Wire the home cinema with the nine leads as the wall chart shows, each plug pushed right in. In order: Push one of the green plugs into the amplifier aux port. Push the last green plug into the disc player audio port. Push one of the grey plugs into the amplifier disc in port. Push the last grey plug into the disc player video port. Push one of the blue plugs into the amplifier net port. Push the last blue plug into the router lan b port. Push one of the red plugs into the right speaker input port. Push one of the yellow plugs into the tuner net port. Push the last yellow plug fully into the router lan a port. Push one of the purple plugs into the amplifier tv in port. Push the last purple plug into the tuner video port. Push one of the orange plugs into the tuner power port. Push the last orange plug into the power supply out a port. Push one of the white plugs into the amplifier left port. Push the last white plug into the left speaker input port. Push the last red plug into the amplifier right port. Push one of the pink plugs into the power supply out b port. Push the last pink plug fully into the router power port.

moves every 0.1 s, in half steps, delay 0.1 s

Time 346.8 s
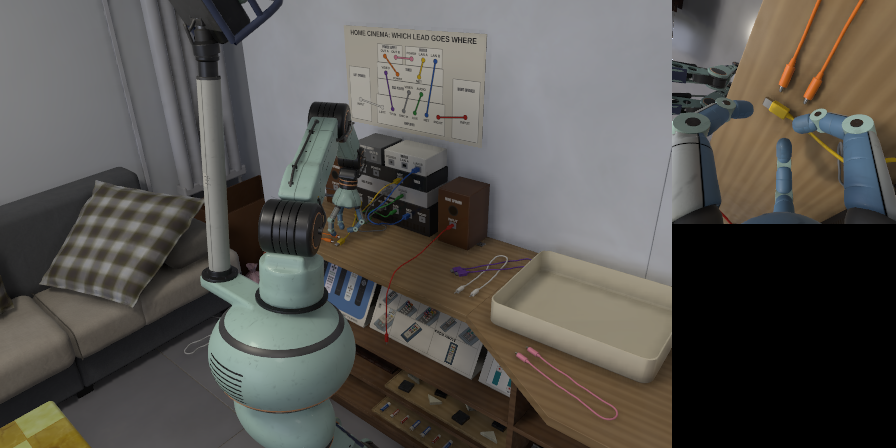C527 R490720670484597483566524571041t500453642i517510632m483510633e488608611

hold
Rt500501499
Rt500501499
Rt500501499
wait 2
R500514496500498500500
R499528493499494502500
R497536492
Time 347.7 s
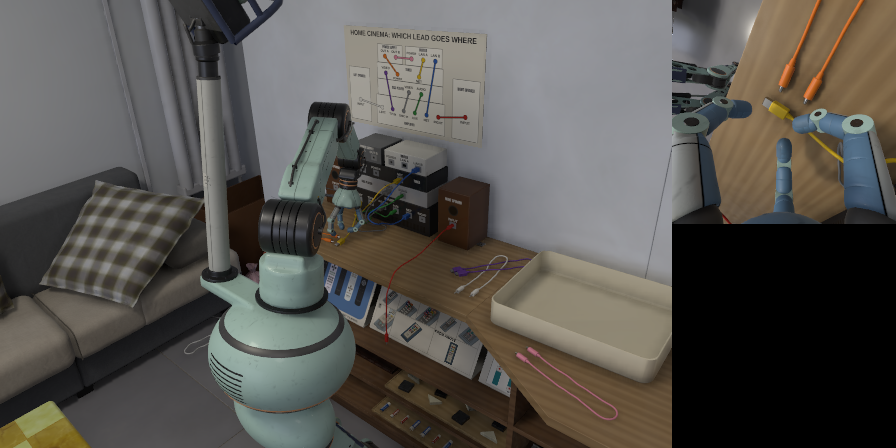C527 R490721669484597483566524571041t500453641i517510632m483510633e488609611

R498534495500498500500
R499526497
R500520500
R500510500
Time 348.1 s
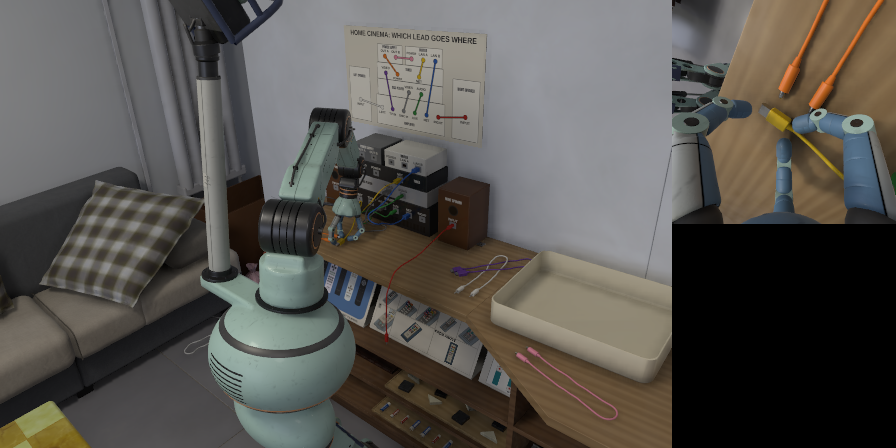C527 R490728668484597482564524573041t500453641i517510632m483510633e488614613

hold
hold
R500500500
hold
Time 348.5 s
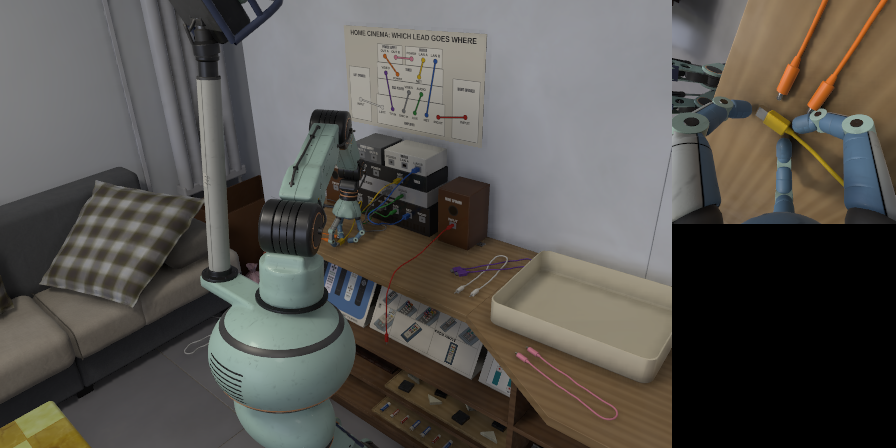C527 R490729668484597482564524573041t500453641i517510632m483510633e488614613

Ri494496502m506496502
Ri493496502m507496502
Ri493496501m507496501
Ri491495498m509495498
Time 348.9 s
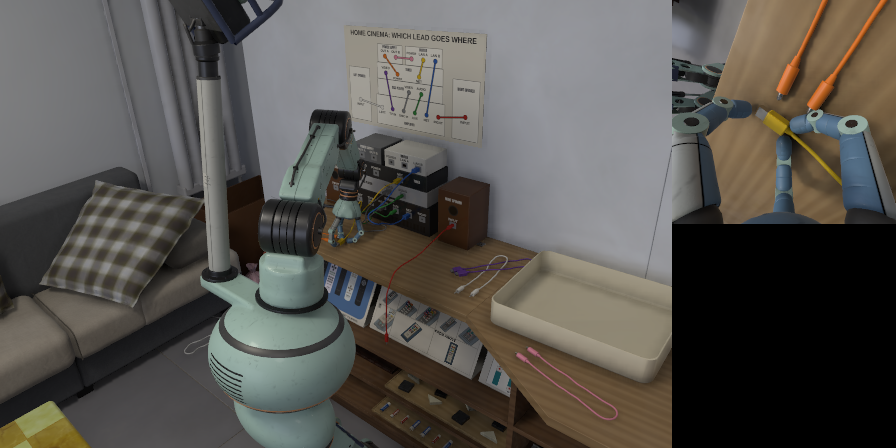C527 R490729668484597482564524573035t500453641i513507634m487508635e488614613

Ri491495497m510494497
Ri490495496m510495496
Ri489496495m511496494
Rm511497494
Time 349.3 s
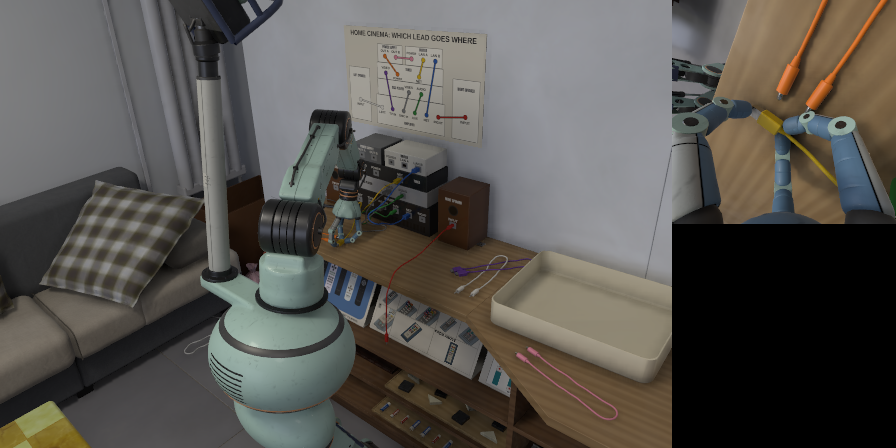C527 R490729668484597482564524573027t500453641i509502635m492502635e488614613

Rt500499501
hold
Ri489499494
hold
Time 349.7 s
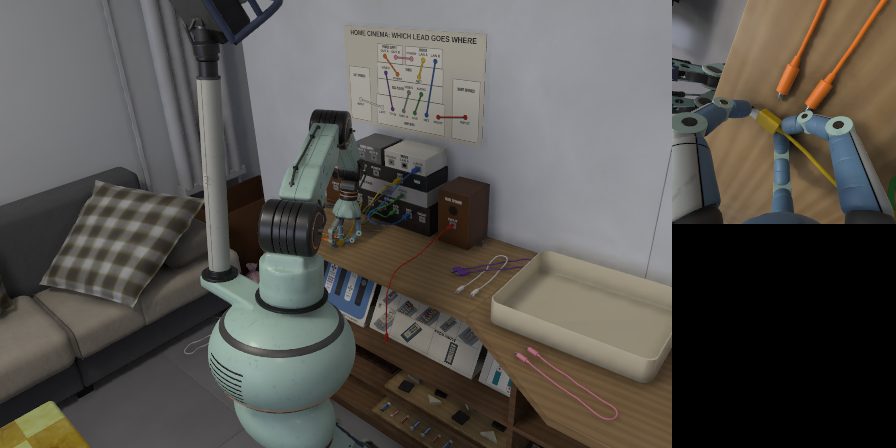C527 R490729668484597482564524573027t500452641i508501635m492501635e488614613

hold
R500488500
R501472498
R501460498
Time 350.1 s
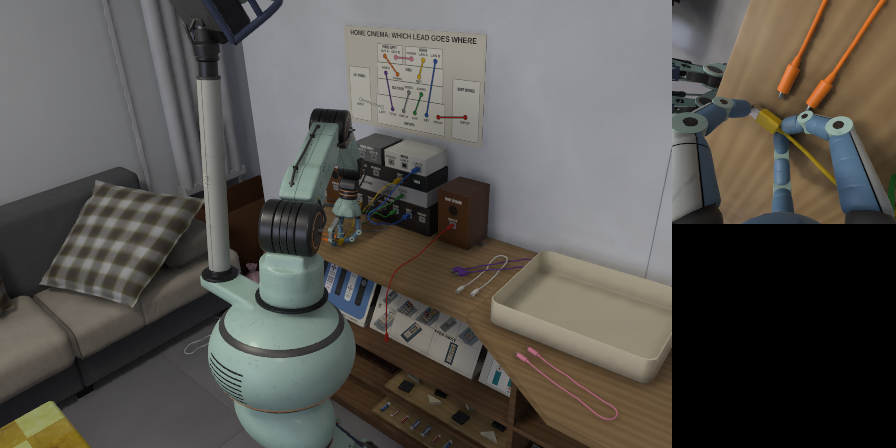C527 R490726668484597482564524573027t500451642i508501635m492501635e488611612

R500454500
R500458500
R500470500
R500484500
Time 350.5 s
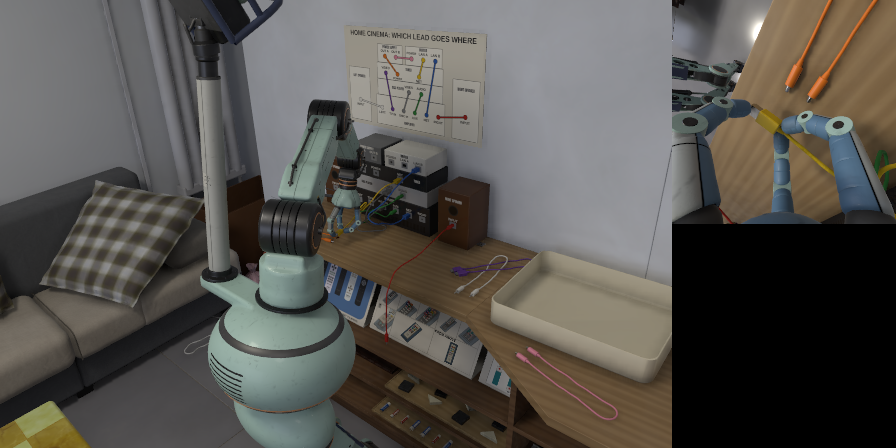C527 R490718668484597482564524573027t500451642i508501635m492501635e488606610

hold
hold
Rt500506499
Rt500524498
Rt500524497
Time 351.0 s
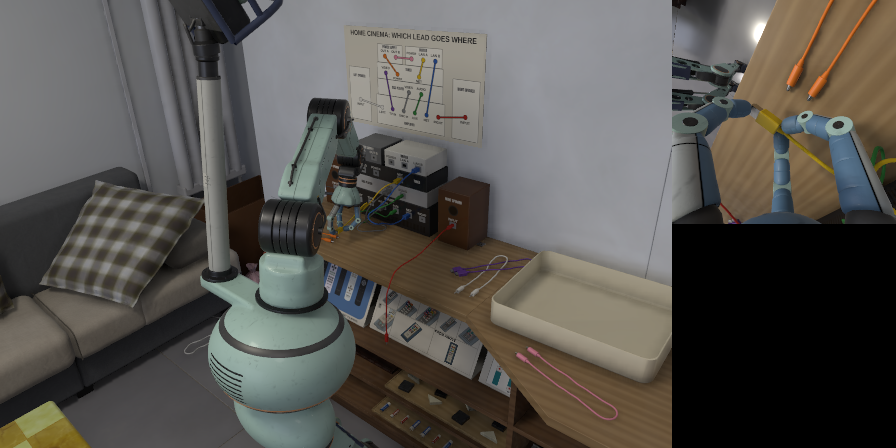C527 R490717668484597482564524573025t500455641i508501635m492501635e488605610

Rt500523496
Rt500523493i490497494m510497494
R500498500t500523493
Rt500522492i491494493m509494493
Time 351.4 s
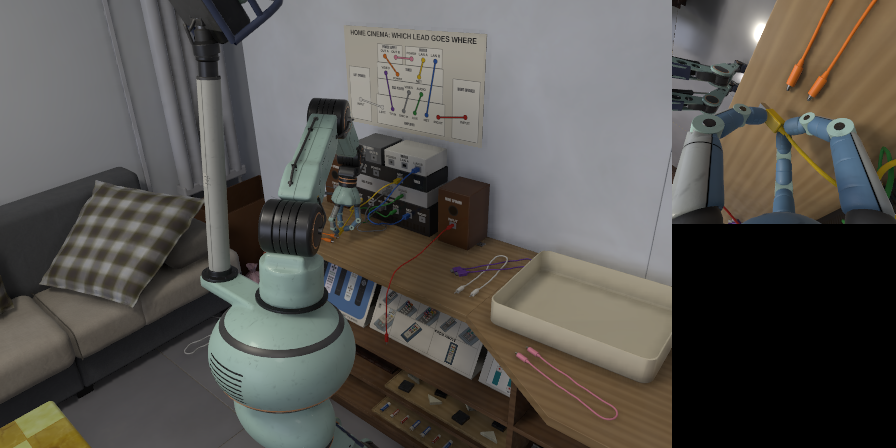C527 R490717668484597482564524573015t500471642i508505636m493505636e488605610

Rt500522492i492492494m508492494
hold
hold
hold
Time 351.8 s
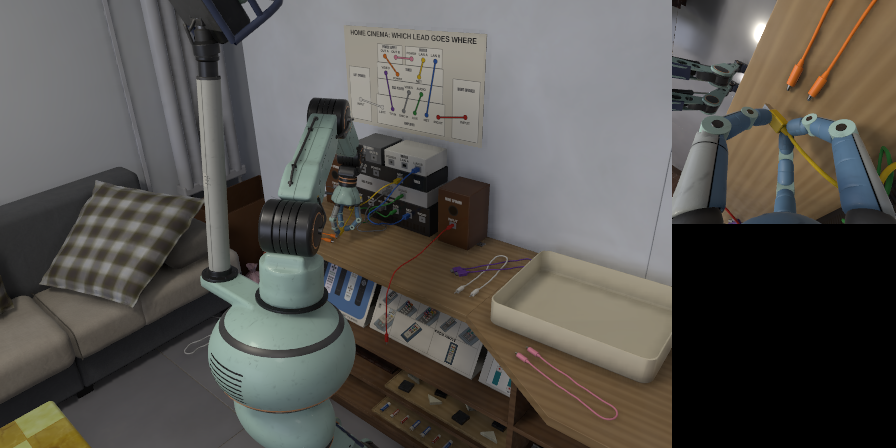C527 R490717668484597482564524573014t500476644i508508637m493508637e488605610

hold
R500490500502490496500
R500480500503482493500t500498501
R498470499505474489500t500497501
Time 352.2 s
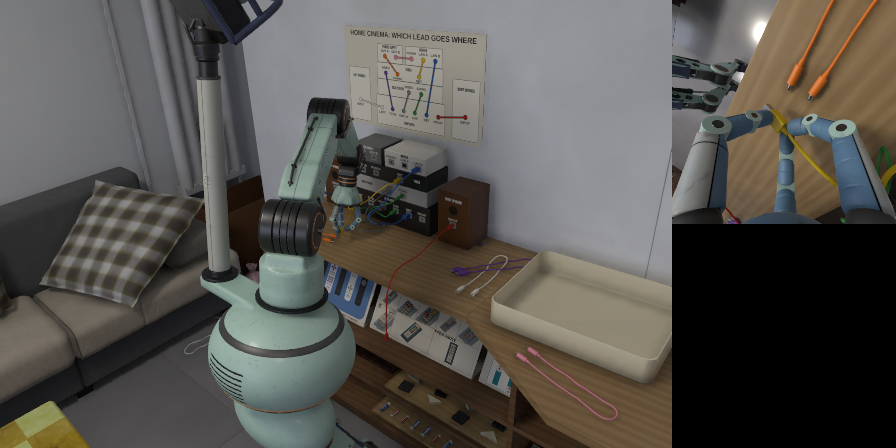C527 R490716668485597482562523575014t500478644i508508637m493508637e487604610

R497462497505466487500t500496502
R496452498508460486500t500500501
R497448497509456484500t500504500i491495493m509495493
R497446497508454481500t500508498
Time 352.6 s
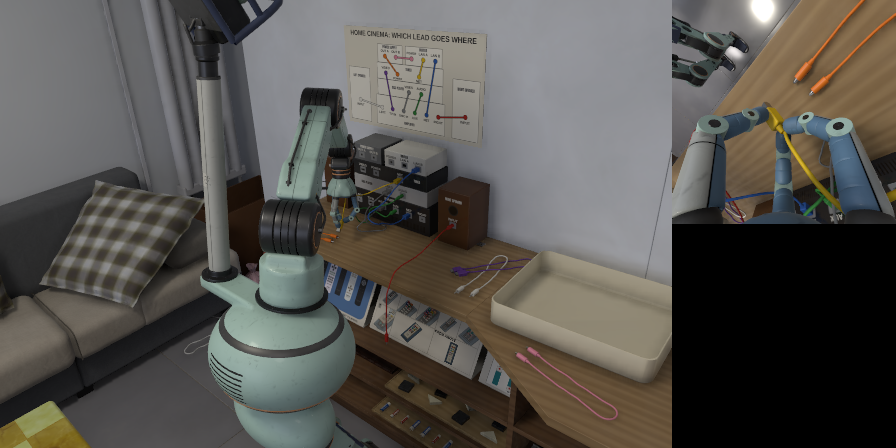C527 R490708668498599485544515588013t500472646i508503637m493503637e483596607

R497446497506452481500
R499452497503452482500
R503456499503454482500
R505460498503454482500
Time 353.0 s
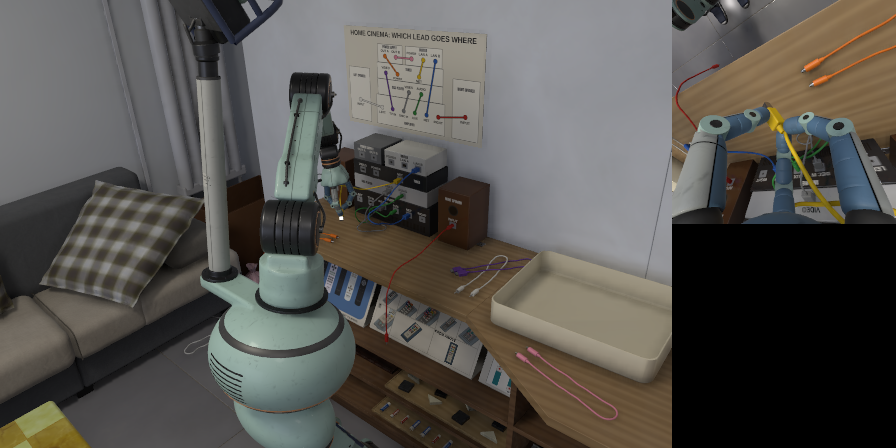C527 R490697667515598492512506599013t500473646i508504637m493504637e478585601

R504462495501452481500
R507466494499454482500
R507470494499454482500
R509472493497452481500
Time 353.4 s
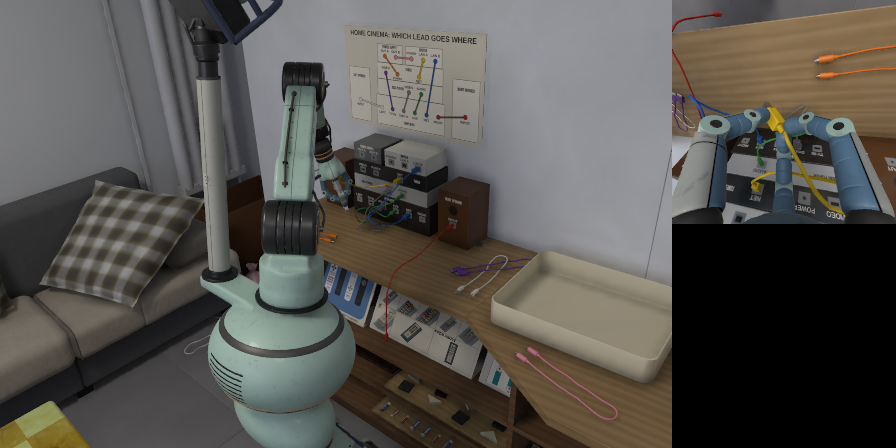C527 R492688667531595503473506596013t500473646i508504637m493504637e474576594

R511472494497454481500
R511474494495454481500
R511476494495454481500
R513478495493454480500
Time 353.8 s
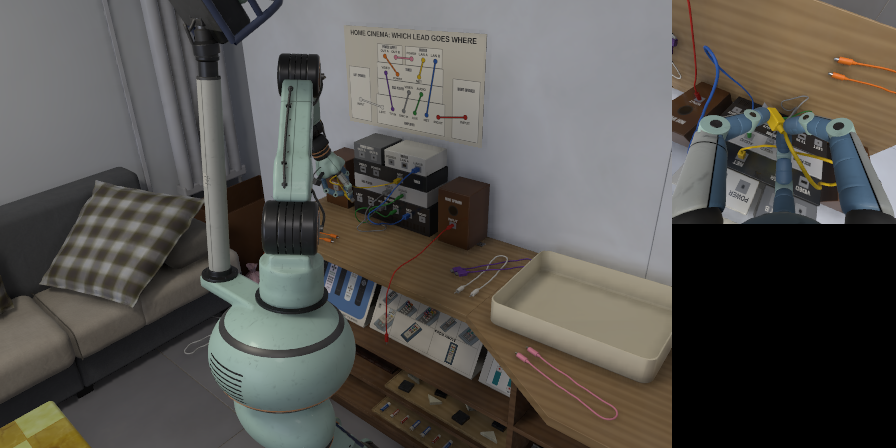C527 R494683666540591512446513583013t500473646i508504637m493504637e473572590

R514478493493454480500
R514478493493454480500
R514480493491454479500
R514480493491454479500
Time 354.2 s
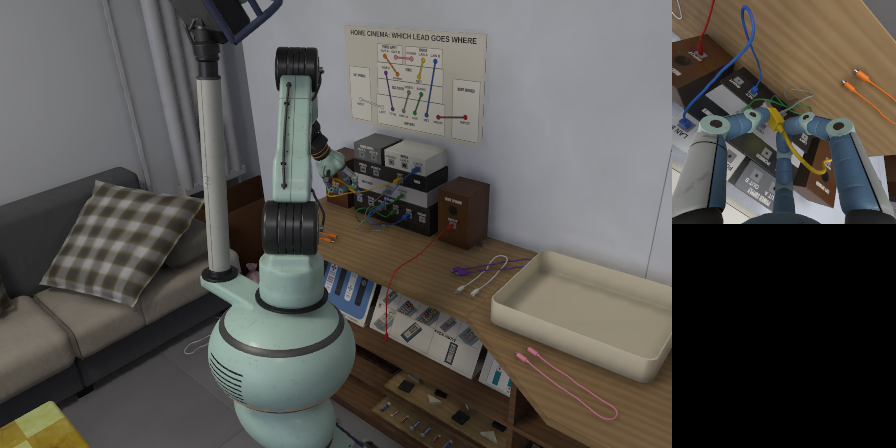C527 R497678664547585523424527559013t500473646i508504637m493504637e473567585

R514478493490456481500
R516478493489456478500
R520478493489456478500
R522482494489456478500
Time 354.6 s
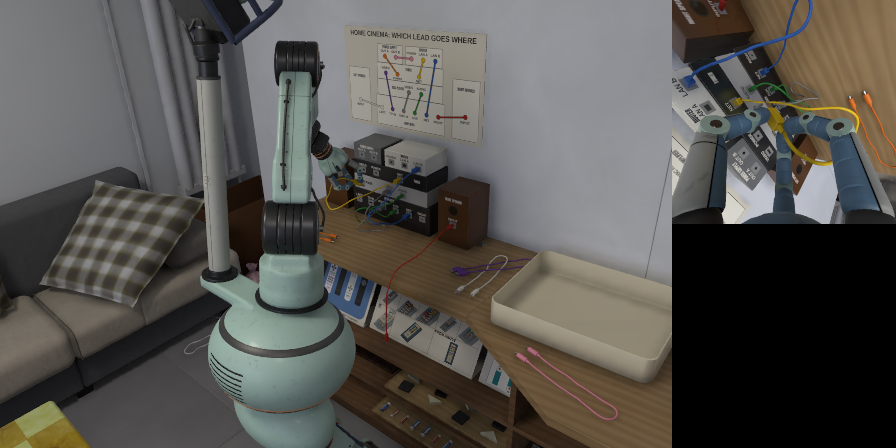C527 R501673663551579535414545524013t500473646i508504637m493504637e474562578

R524482495489458478500
R525486497488458476500
R530488499486458475500
R538492502486458475500
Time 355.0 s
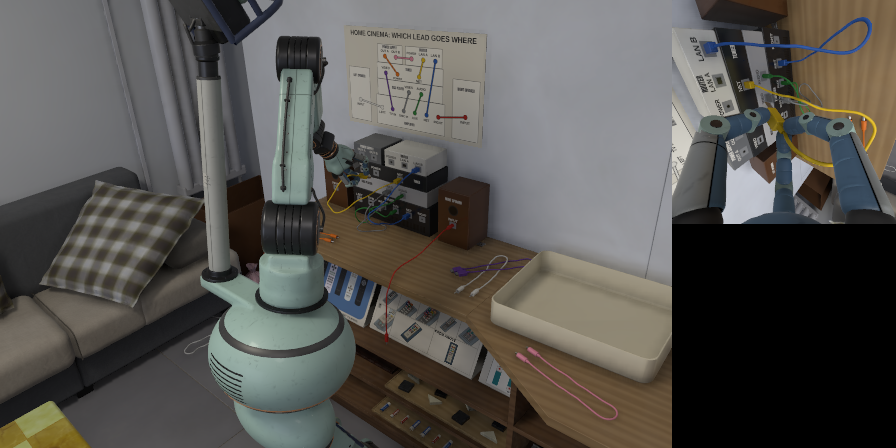C527 R506669663551574544419558496013t500473646i508504637m493504637e476560575

R545496505486460475500
R556502512485464474500
R563506519485468474500
R563508526489474478500
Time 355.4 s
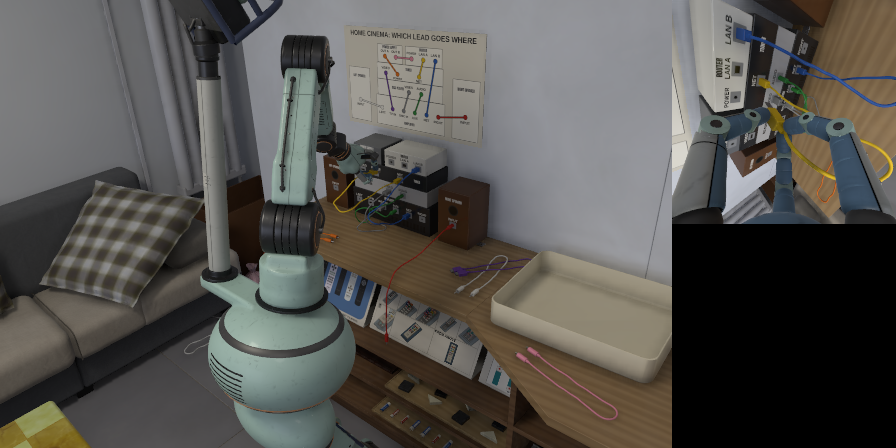C527 R515668664550570551437570466013t500473646i508504637m493504637e480560574

R555508529493482484500
R546506530496490488500
R534506527499494493500
R526504521500498496500
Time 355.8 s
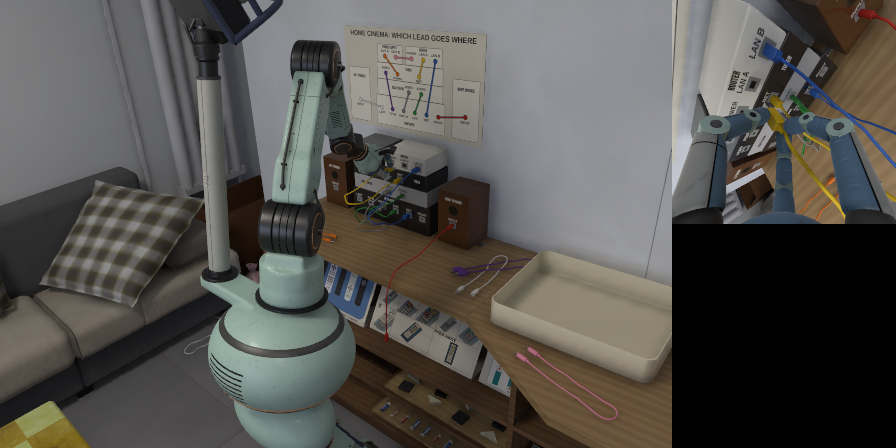C527 R528670670552567553452574453013t500473646i508504637m493504637e485564578

R520504515502500496500
R511502509
hold
hold
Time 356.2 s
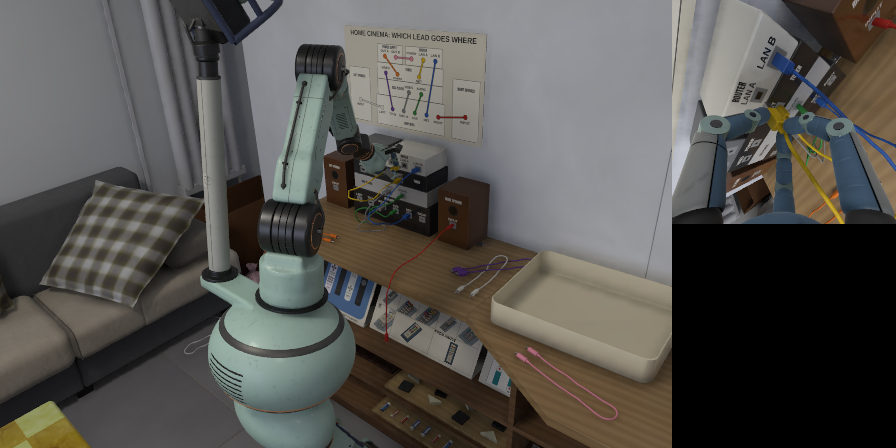C527 R532671674553566554454575453013t500473646i508504637m493504637e487567581

hold
hold
R504502506502500496500
R509506510502500494500
R512508513505498493500
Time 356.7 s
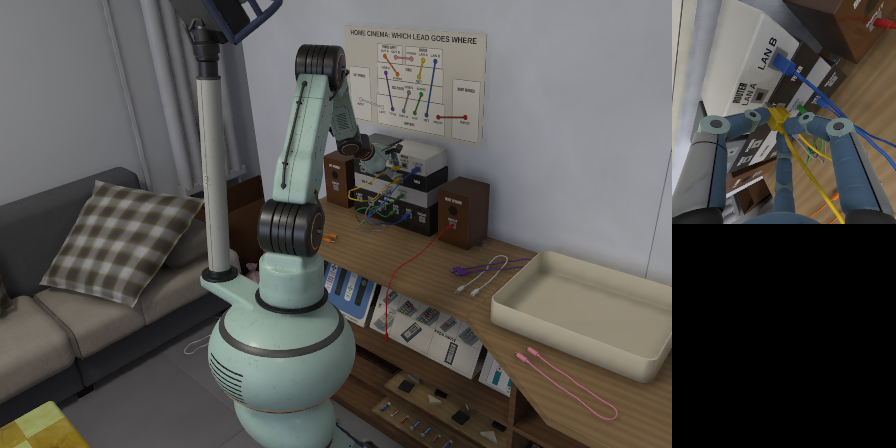C527 R533671674553565554455576453013t500473646i508504637m493504637e487567581

R512506513505498493500
R509506510502500494500
R506504507502500496500
hold
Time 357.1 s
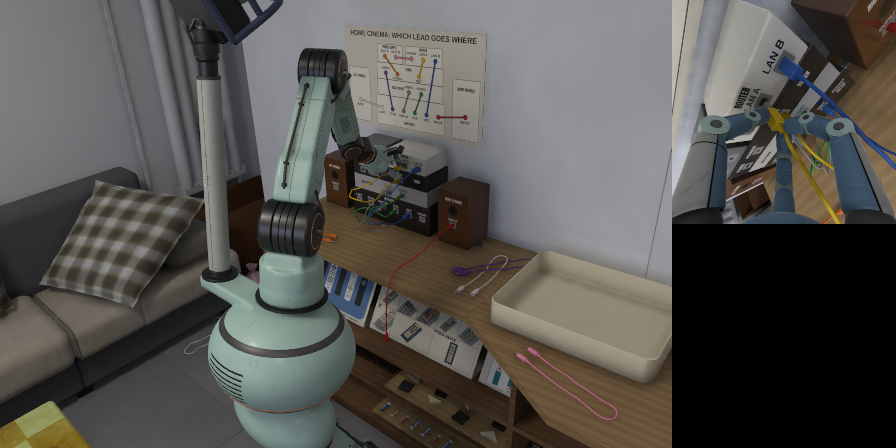C527 R535672677556561556459579455013t500473646i508504637m493504637e488570585

hold
hold
hold
R502500501
